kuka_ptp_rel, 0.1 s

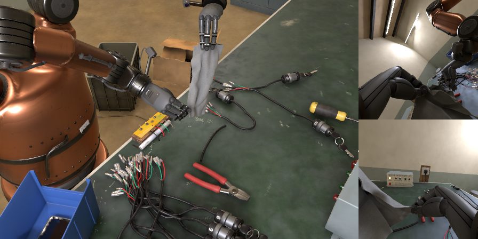R joints -15 67 29 111 35 -74 3, 502 169 135, 49 56 -67, 85 -49 20, 0, tips 10 36 105, 14 43 106, 3 39 105, -10 38 102. L joints 81 54 77 95 4 52 -91, 478 281 255, 27 -54 -80, -37 71 -60, 0, tips 11 -33 105, 15 -44 106, 4 -42 106, -10 -38 102. Torso joints 79. Camera 933 -371 755, -47 55 -69, 79 61 -5

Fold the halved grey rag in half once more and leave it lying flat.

R: PTP_REL {A1 0.37, A2 -1.71, A3 0.07, A4 0.70, A5 1.18, A6 2.13, A7 -4.18}
L: PTP_REL {A1 -0.89, A2 1.45, A3 -0.73, A4 -2.01, A5 -0.66, A6 2.71, A7 -0.90}
